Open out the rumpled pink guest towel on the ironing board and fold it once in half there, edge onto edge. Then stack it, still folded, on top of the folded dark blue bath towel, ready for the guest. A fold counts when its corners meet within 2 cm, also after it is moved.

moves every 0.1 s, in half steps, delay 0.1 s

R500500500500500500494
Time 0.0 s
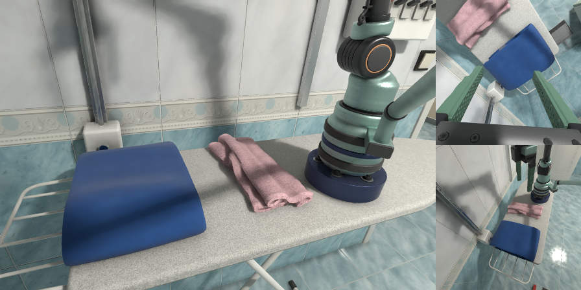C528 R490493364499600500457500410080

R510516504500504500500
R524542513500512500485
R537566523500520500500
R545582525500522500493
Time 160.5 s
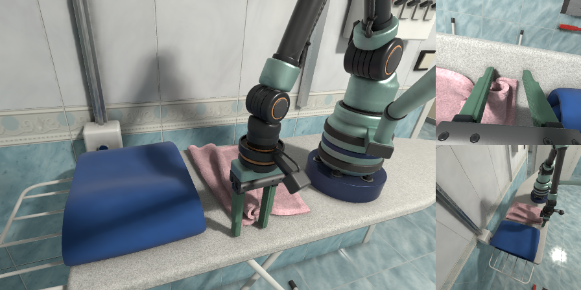C528 R518591338500600500408500461046

R494500520
R496500516
R497500508
hold
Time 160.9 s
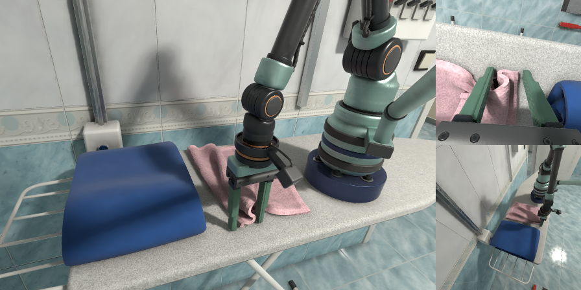C528 R517592341500600500408500461046

hold
hold
R500500500500500500497
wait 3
R500500500500500500497
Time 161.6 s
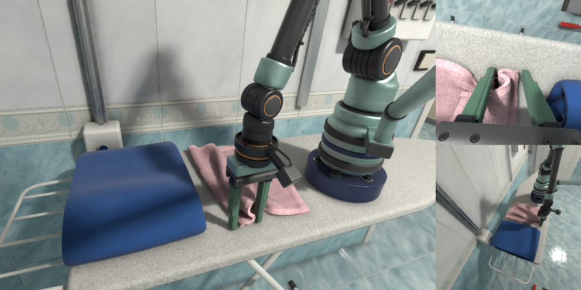C528 R517592341500600500408500461043

hold
R500500500500500500497
hold
R500500500500500500497
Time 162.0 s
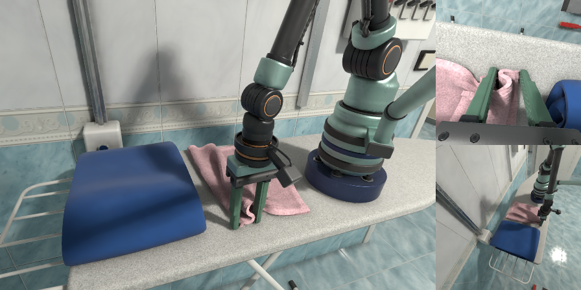C528 R517592341500600500408500461037

hold
R500500500500500500497
hold
R500500500500500500497
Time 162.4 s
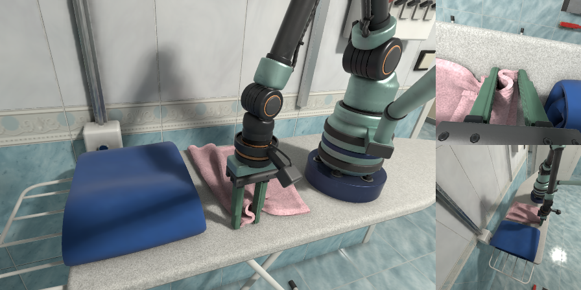C528 R517592341500600500408500461031

hold
R500500500500500500497
hold
R500500500500500500497
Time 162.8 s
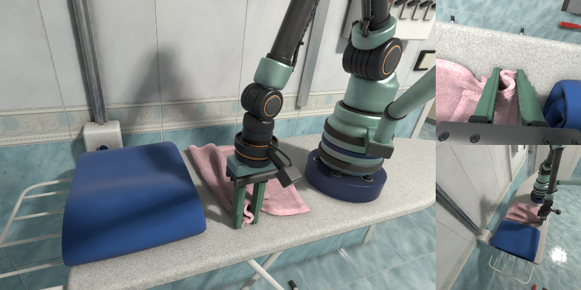C528 R517592341500600500408500461025

hold
R500500500500500500497
hold
R500500500500500500497
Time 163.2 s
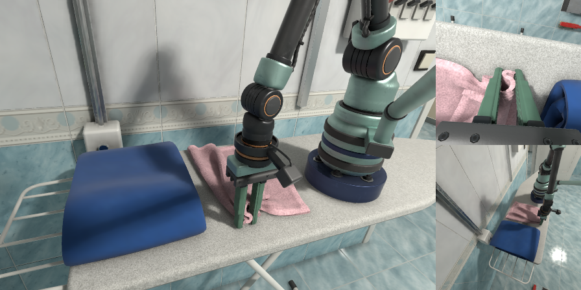C528 R517592341500600500408500461019

hold
R500500500500500500497
hold
R500500500500500500497
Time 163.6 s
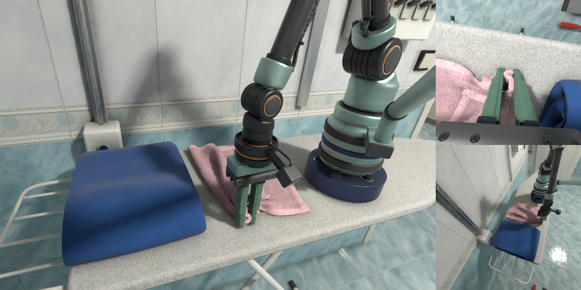C528 R517592341500600500408500461014

hold
R500500500500500500497
hold
hold
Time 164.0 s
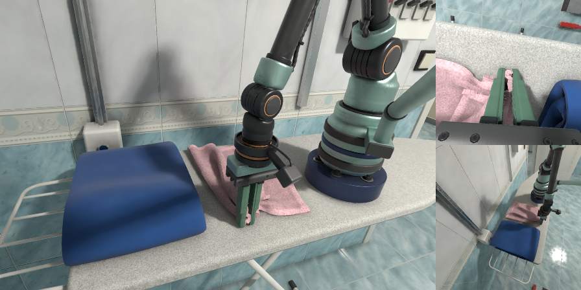C528 R517592341500600500408500461009

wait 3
R492490500499500501500
R482478499497500506500
R472470500494502511500
R467470501492504514500
R466468503492506514500
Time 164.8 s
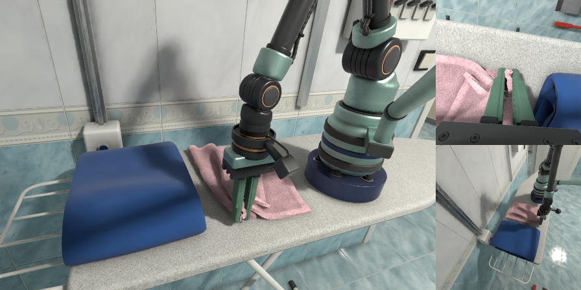C528 R513587341494600497408493462009

R469466503492506514500
R472464503494506511500
R475464503496504507500
R482466501497504506500
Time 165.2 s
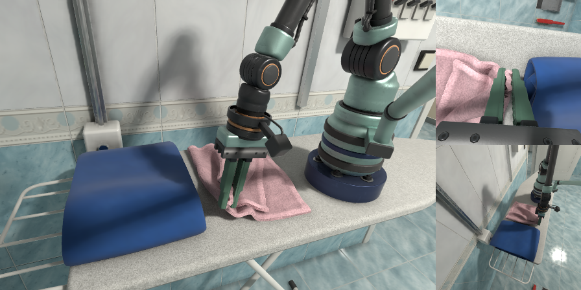C528 R506579341485599492407483466009

R489474503
R494486503499502501500
hold
R500500500500500500500
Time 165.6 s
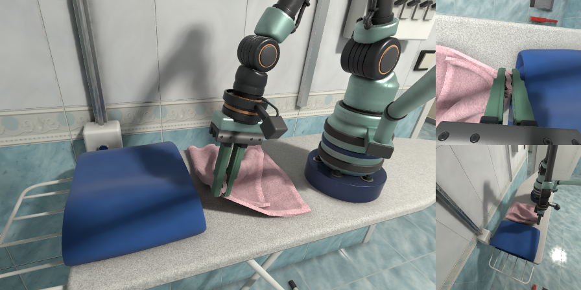C528 R504574342482598491407480468009

hold
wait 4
R499512499499500501495
R499526496499500501495
R500536494499500504500
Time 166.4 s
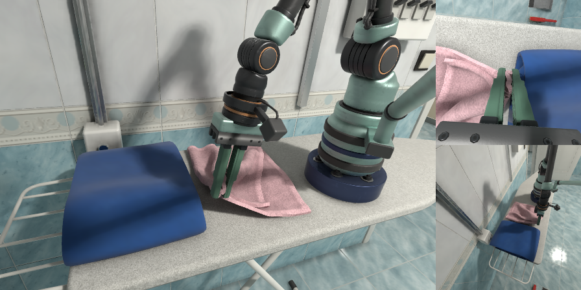C528 R504577341482598491407480468006

R500540494497500506500
R500536494497500506500
R503526494497500503518
R508516497499500501500
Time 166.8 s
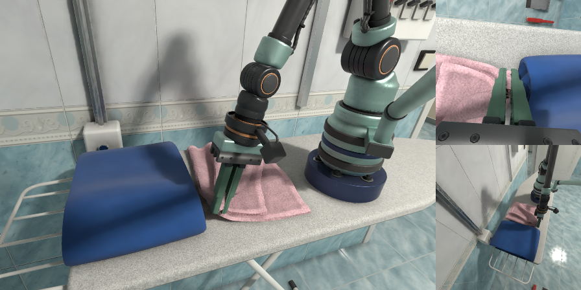C528 R504585340479597489408476469023

R508508500
R507502501
hold
hold
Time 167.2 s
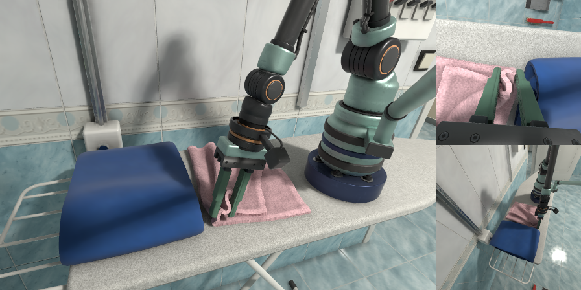C528 R505586340478597488408475469024

R511494477500500497500
R523482458500500492503
R534458469504502484500
R541440493510506479505
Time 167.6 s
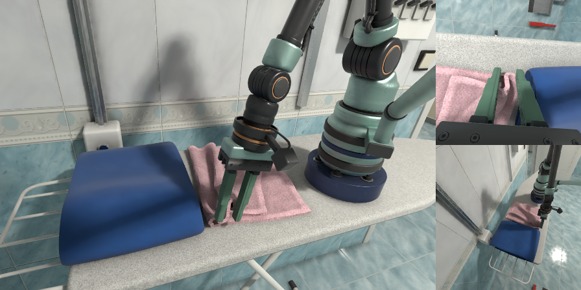C528 R510581334484598490407482469027

R545452517513506479500
R545472534511508480500
R545494551511512483500
R547508564508514486500
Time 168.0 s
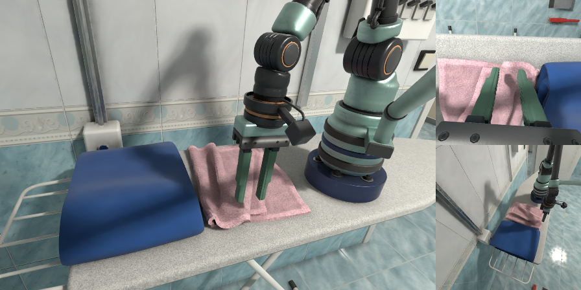C528 R520574341498600499403498474029

R541518566507516490500
R534520556503514494500
R520512534501508496500
R507504510501504499500
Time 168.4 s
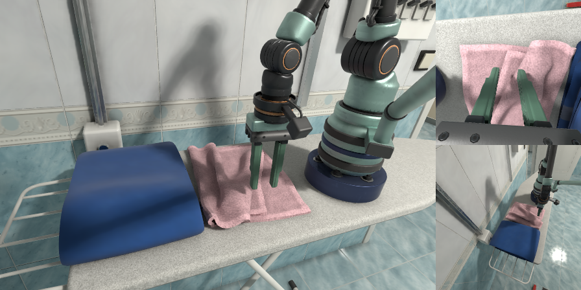C528 R526577353503600502401503484029

hold
hold
R503526492501520501497
R504550484500538503497
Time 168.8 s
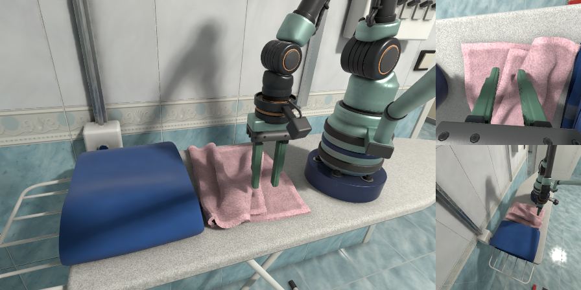C528 R527580352503600502401503490029

R501554490500528503500
R496544496499510504500
R493528499
R492514500499500504500
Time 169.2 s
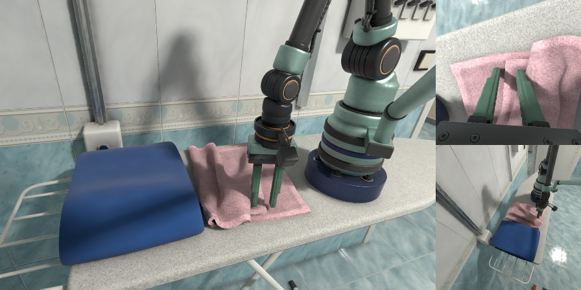C528 R527589351502600501400502503026

R493506501499500504500
hold
hold
hold
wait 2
